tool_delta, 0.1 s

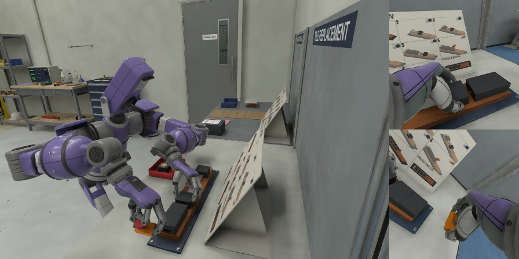R -147 435 467, -6 98 -17, 94 0 -33, 44, tips 15 16 124, 24 75 125, 6 75 126, -10 43 55. L -56 508 676, -7 86 -50, -93 12 34, 51, tips 16 -14 124, 24 -80 126, 6 -79 125, -10 -43 56. Base. Camera 561, -2 35 94, 100 5 0

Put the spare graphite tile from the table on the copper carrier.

R500500500500500500485t502525495i498486497m499488496r500500500 L498500499500500500486t500484498i499507499m500508498r500500500 B500500500
